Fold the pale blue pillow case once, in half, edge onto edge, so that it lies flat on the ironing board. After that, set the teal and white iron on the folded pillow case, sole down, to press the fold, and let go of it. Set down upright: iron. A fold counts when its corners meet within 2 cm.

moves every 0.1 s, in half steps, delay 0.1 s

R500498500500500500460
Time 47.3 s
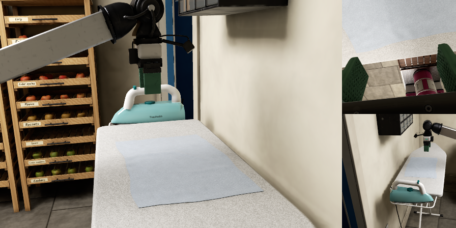C514 R484531463500600500520500402094e461490455

R508512499500508500460
R517532495500520500460
R531558491500536500481
R543580491500550500500
R557590488500562500500
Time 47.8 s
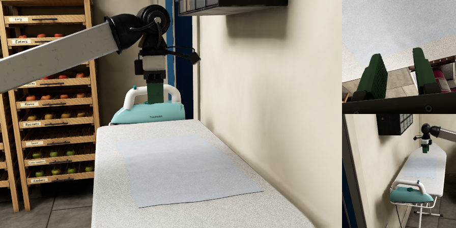C514 R488541462500600500501500400035e464496454

R569586488500568500500
R579572489500572500500
R587558489502572500500
R594546492502572498500
R596540492500572498500
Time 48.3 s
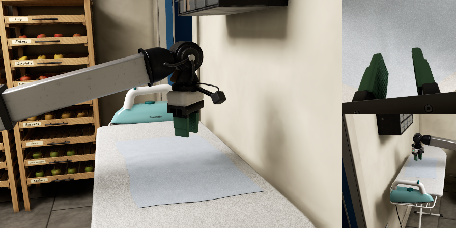C514 R508561459500600501441500419035e483515452

R594534492500570500500
R588532493500566500500
R572526494500556500500
R554518495500540500500
R532510497500524500500
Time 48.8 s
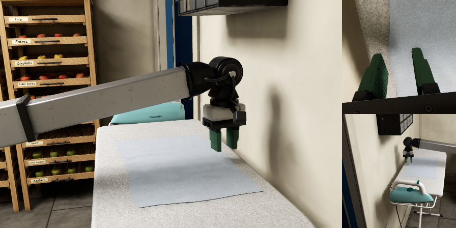C514 R531570457500600500406500465035e506523451

hold
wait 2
R500498500
hold
R500496500
hold
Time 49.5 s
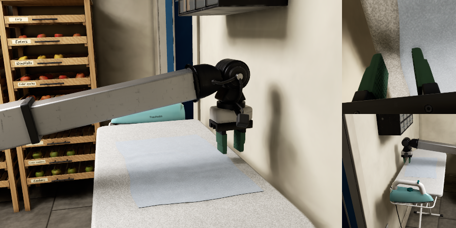C514 R533571457500600500404500472035e510525451

hold
hold
R500500500
R498504500
R498506498
R498508498
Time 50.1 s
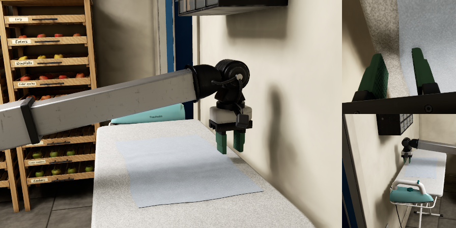C514 R533571457500600500404500472035e509525451

R498508498
R496506501
R496506501500500498500
R498506498
R498506498
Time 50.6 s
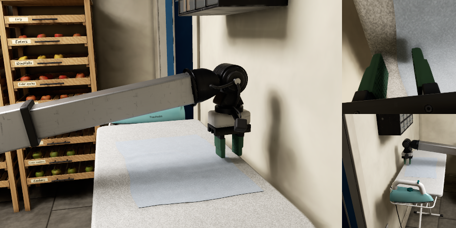C514 R532574457500600500404500472035e508527451

R500508500
R500510500
R500510500
R500510500
R500498500
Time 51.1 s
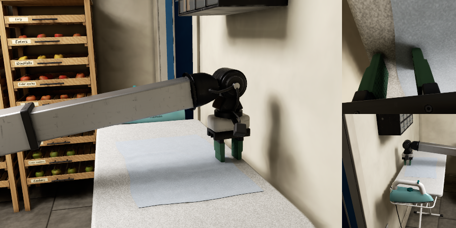C514 R532576457501600500404501472035e508530451

hold
hold
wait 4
R500502500
R500506500500500500493
hold
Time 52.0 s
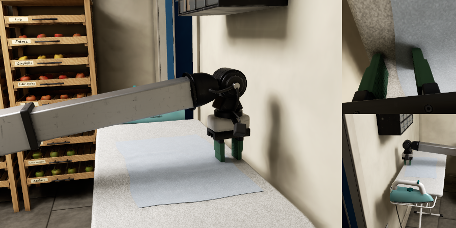C514 R532576457501600500404501472035e508530451

hold
R502506500500500500493
R502504500
R504504499500500498493
hold
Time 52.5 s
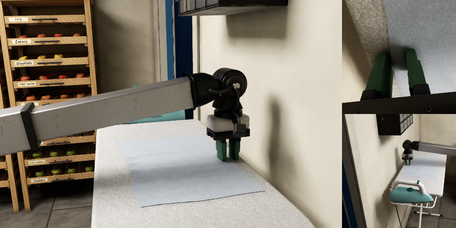C514 R532576457500600500404500472022e508530451

R502504500500500500494
hold
R502506500502500498497
hold
R502504500500500500497
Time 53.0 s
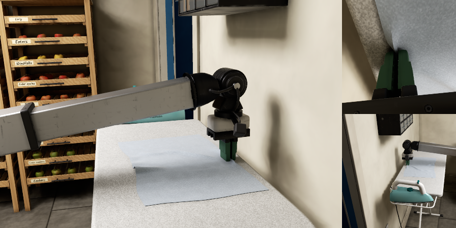C514 R532576457500600500404500472004e508530451

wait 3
R502506500
hold
hold
R493478497
R483456495
R470434491
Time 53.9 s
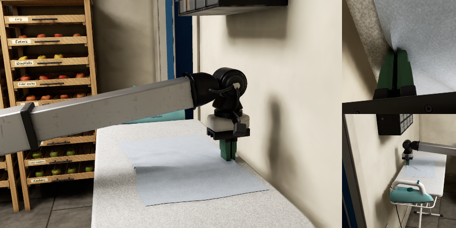C514 R532575457500600500404500472002e508529450

R460426489
R445428485
R432438481
R423452479
R419464477
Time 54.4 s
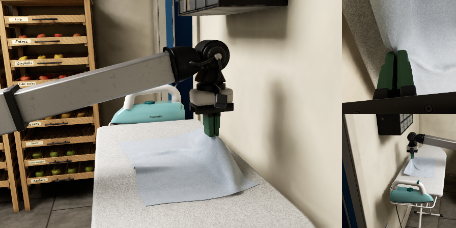C514 R519558453500600500404500472002e495513447

R417486478500502500500
R415508478
R419532479500500500500
R428546480
R440546484
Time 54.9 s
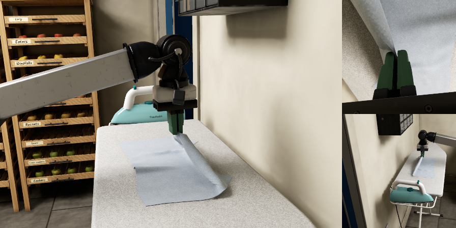C514 R497557448501600500404501472002e473512441

R453538488
R474522492
hold
hold
hold
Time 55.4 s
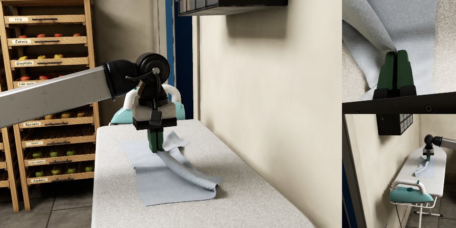C514 R487565445500600500404500472002e463520438

R500498500
hold
R493502497502500489500
R481510493509500470500
R468516491514500453500
R462520490517500444500
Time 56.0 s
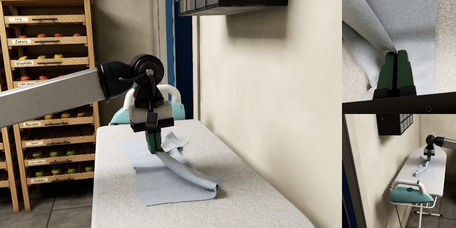C514 R485566444510599503404510472002e457521437

R461518488517500442500
R461518488515500447500
R466518490511500458500
R472516491507500472500
R483510493504500485512
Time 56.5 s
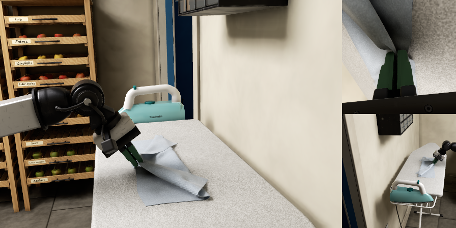C514 R475571442554583516420556477002e425534428

R493504497
hold
R500500500500500500500
R500500500
hold
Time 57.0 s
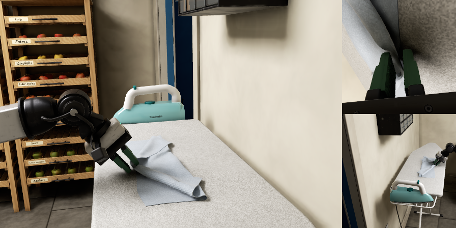C514 R473573441559579517424562478014e420538426

hold
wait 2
R485492494
R472480489499498506500
R483460485492492526500
R509446484485482543521
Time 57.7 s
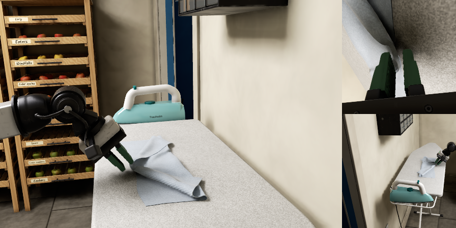C514 R469570439556581517422558476014e418536425

R547452480482468548500
R576466471479456544500
R594478466478448538500
R598482465477444532500
R596490465476446526500
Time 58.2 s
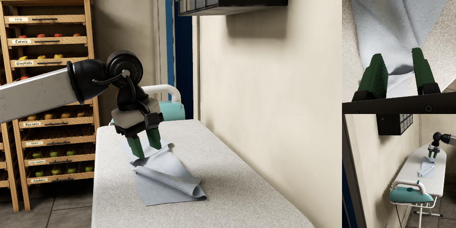C514 R485561432516598512423520440035e449519422

R593498464477448522500
R586514469486454513500
R575526475493460505500
R554528481496470501500
R538520487498480500500
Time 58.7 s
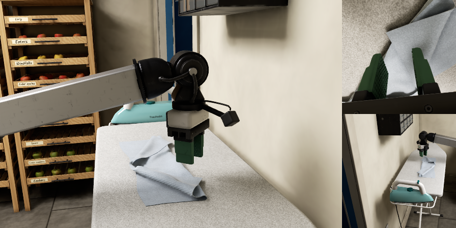C514 R508564424500600501454500411035e482518421

R519510493500490500500
R508504497
R500500500
hold
R500500502500498500500
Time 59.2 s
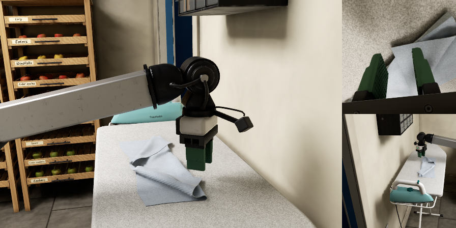C514 R511566423500600500460500408035e487521419

R507512503500492500500
R513526504500486498500
R515534504500484498500
R513534504500486500500
R509530503500492500500
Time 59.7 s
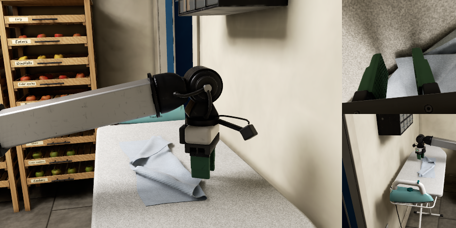C514 R514572424500600500469500405035e489526420

R504522501
R500510500
hold
R500502500500500500500
hold
R500502500500500500493
hold
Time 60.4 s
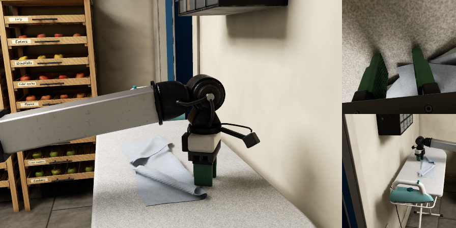C514 R515576424500600500471500404035e490530421

hold
R500502500502500500493
hold
R500502502500500500493
hold
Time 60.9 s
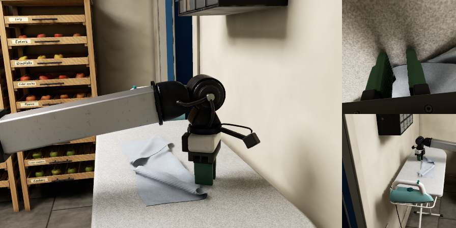C514 R514576424500600500472500404015e490530420

R500504502502500498494
hold
R500504500500502500497
R500502500500502500500
R500502502500500500497
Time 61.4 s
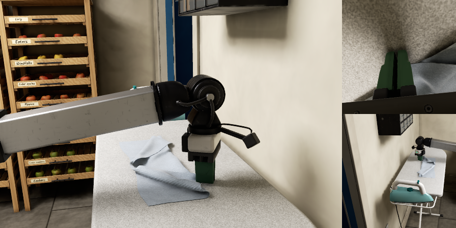C514 R514576424500600500471499404002e490530420

R500504502
hold
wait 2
R497480492502508498500
R491462483502516498500
R485444472502526500500
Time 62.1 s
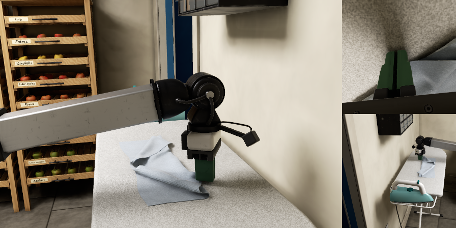C514 R514573423501600500468500405002e490529420

R479438463502534500500
R474442454502542500500
R467456451500548500500
R467466449500552500500
R467476451500552500500
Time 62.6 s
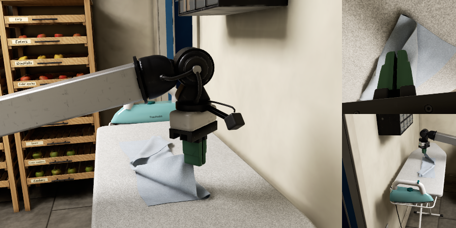C514 R507560412501600501436501423002e484516410

R468500457500552502500
R467520461500550502500
R470530469500542500500
R476528478500534500500
R488518488500520500500
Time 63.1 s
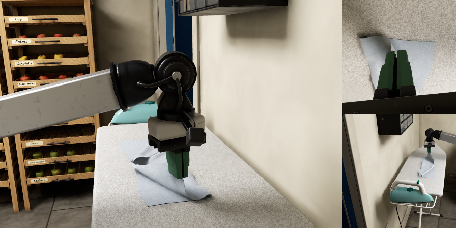C514 R499563402501600501410501457002e475518400

hold
R500498500
hold
R498498500502500498500
R492506499507502483500
R483514497512506463500
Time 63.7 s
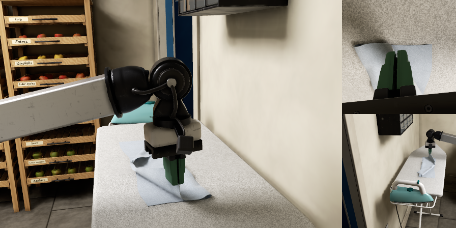C514 R498565401503600502407503462002e473520398

R476518492518508450500
R474518492519508446500
R474518492519508446500
R474518492516508451500
R476518492510506464500
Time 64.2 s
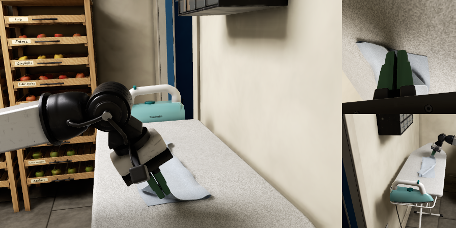C514 R492570399546587515417549473002e447529391

R483514495506504477512
R491508497
hold
R500500500500500500500
R498498498
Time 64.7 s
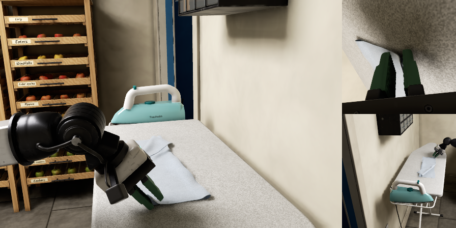C514 R488573398559579517424561477014e435537389

R485492496
R475486494499500506500
R476482500492500526500
R485478509485500545521
R494474515481502558500
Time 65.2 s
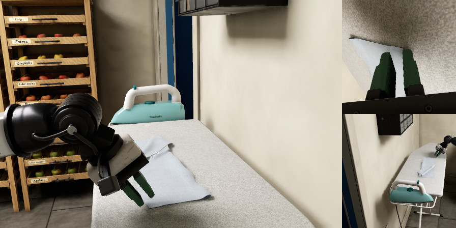C514 R484570397549586514418551475014e434533389

R499474516482502564500
R501474518484500560500
R502478514486500549500
R501486508491500530500
R501494504
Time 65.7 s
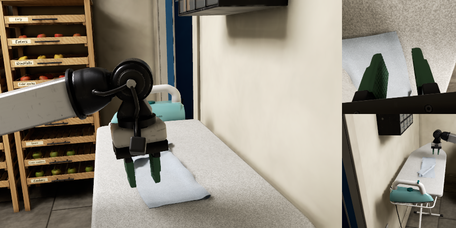C514 R484564401503600500404502472035e456520399

hold
hold
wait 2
R505496519500484500500
R509494543500466502500
R513494567500448502500
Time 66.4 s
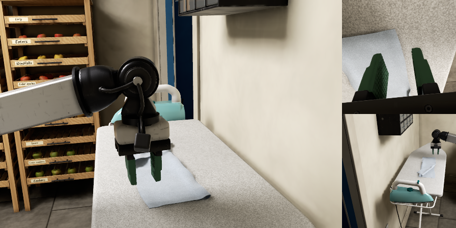C514 R484564403500600500405500468035e459520401

R518492582500434500500
R520490596500424500500
R523490600500422500500
R521490602502420500500
R521490602502420500500
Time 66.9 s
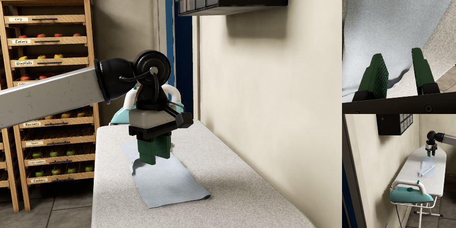C514 R488562425500600499441499420035e464518421

R521490600500420500500
R523490600500420500500
R521492600500418500500
R521496600500420500500
R521504598500422500500
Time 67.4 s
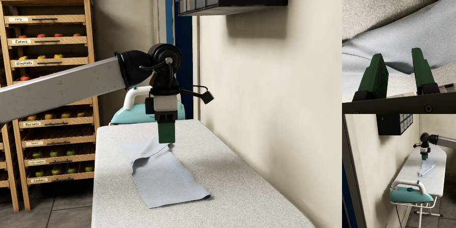C514 R494560452500600500511500401035e470516446

R520512596502422502500
R519518588502426502500
R518522582500434500500
R515520564500448500500
R510516547500462500500
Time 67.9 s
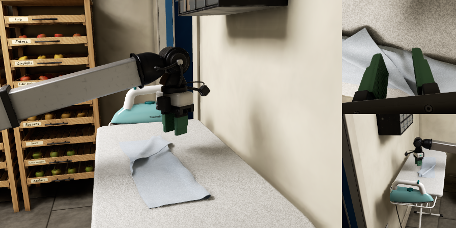C514 R499564477499600500572500430035e476519468

R506508523502480500500
hold
hold
R500498498500500500500
hold
R498500500500498500500
